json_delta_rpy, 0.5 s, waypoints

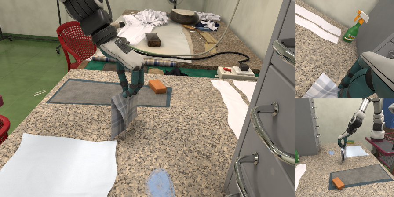R 766 213 139, 0 0 -100, 96 -28 0, 0, tips 15 37 125, 20 49 125, 7 52 126, -12 47 122. Camera 836 -343 434, -3 87 -50, 100 7 6

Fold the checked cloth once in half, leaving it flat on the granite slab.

{"arm": {"position": {"x": 63.0, "y": -18.4, "z": -32.5}, "rotation": {"roll": 0.1, "pitch": -0.2, "yaw": -0.5}, "thumb": {"thumb_x": 4.7, "thumb_y": 39.0, "thumb_z": -19.9}, "index": {"index_x": -1.5, "index_y": -21.6, "index_z": -10.5}, "middle": {"middle_x": -2.0, "middle_y": -11.7, "middle_z": -6.4}, "ring": {"ring_x": 0.0, "ring_y": 0.8, "ring_z": -0.1}}}
